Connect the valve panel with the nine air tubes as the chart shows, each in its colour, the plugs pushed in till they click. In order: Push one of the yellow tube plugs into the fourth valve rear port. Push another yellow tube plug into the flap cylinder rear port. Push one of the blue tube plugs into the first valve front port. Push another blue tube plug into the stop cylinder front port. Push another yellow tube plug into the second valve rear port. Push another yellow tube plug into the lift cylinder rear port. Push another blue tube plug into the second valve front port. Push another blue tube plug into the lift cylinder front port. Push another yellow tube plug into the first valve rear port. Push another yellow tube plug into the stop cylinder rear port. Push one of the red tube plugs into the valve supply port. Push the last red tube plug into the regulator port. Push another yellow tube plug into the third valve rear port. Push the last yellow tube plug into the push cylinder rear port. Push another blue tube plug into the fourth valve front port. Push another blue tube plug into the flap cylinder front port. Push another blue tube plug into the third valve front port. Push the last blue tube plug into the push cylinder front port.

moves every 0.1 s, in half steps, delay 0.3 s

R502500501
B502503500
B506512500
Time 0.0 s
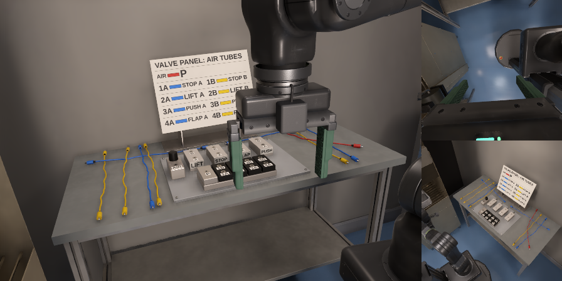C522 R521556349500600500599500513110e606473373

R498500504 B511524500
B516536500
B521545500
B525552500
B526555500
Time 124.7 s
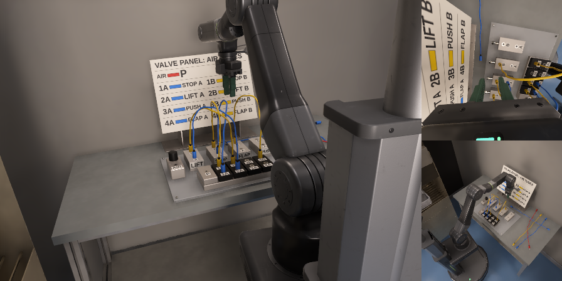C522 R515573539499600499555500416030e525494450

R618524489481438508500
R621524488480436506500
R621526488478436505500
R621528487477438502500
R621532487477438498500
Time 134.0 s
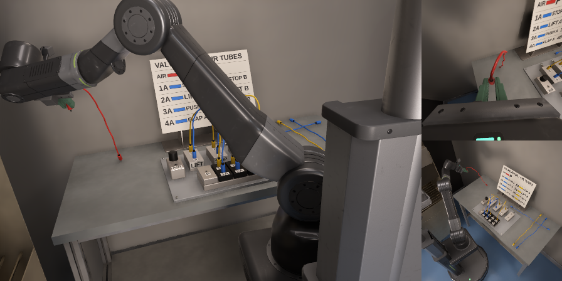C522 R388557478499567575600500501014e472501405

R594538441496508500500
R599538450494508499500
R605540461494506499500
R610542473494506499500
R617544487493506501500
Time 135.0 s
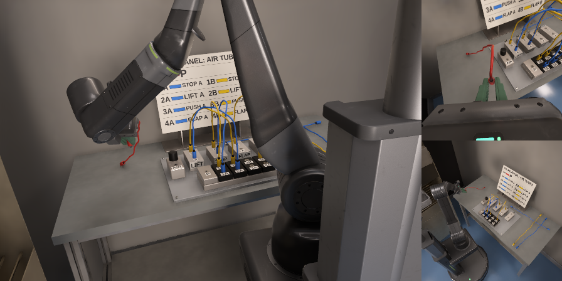C522 R440579452506571570600501490014e503481393

R617556542491500500500
R610556548491500500500
R595556552493500501500
R578554550496500500500
R555550539496500500500
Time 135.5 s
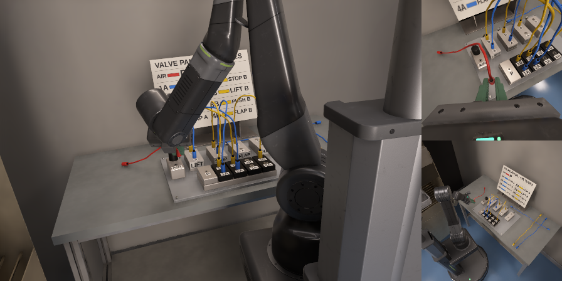C522 R472594461507577564599500489014e516477397

R529542527
R512530517
R504516511
R502506505
hold
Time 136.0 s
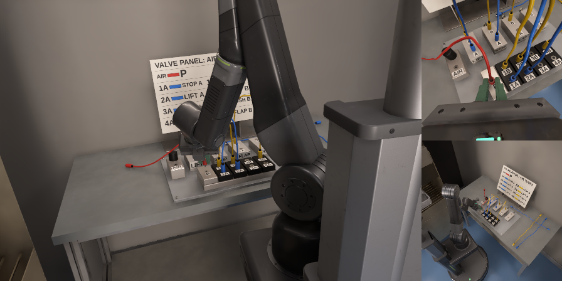C522 R487607472507580560599500489014e514479411

hold
hold
hold
hold
R504500502
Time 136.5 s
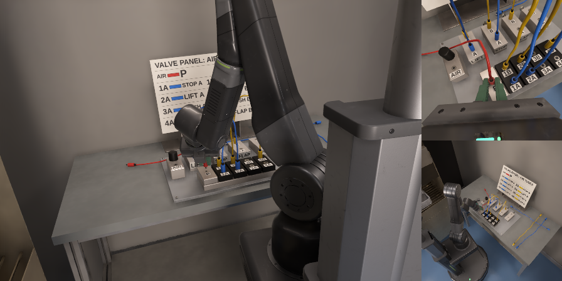C522 R488609473507579560599500489014e513480414

hold
hold
hold
R500508500
R500516500
R501516503
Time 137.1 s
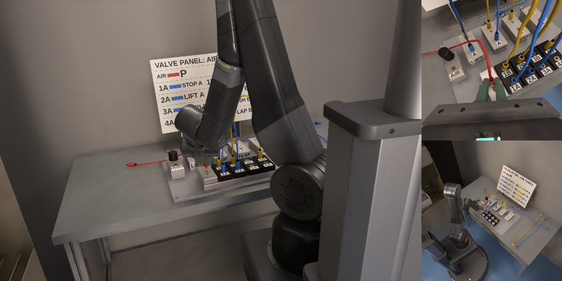C522 R488609473507579560599500489014e513480414

R503510504
R504506506
R503506508
R504508506
R503514504
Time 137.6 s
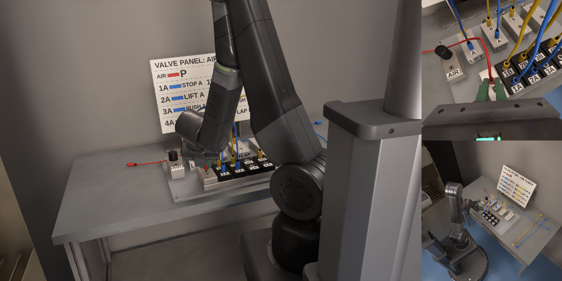C522 R488612474507579560599500489014e511482417

R504520502
R503526499
hold
hold
R503510499
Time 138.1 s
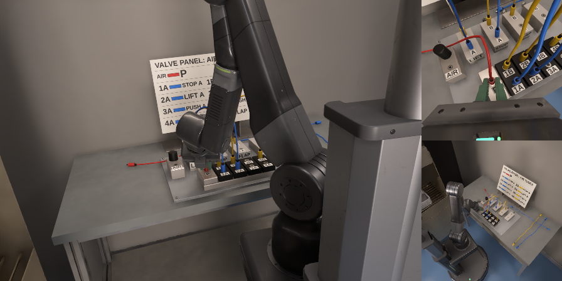C522 R488614474506579561599501489014e509483420

R503504499
R503502499
hold
hold
R503502499497500501516
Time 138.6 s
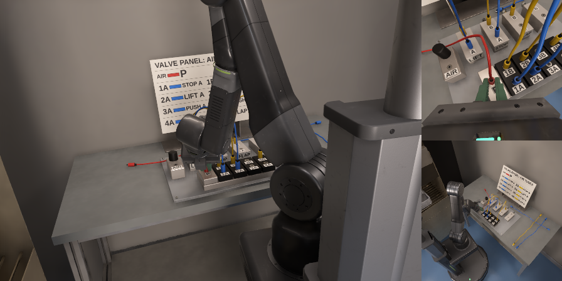C522 R488615474507579561599500489014e509483420

hold
R503502499498500499500
hold
R501498498
R500492496
R500484491
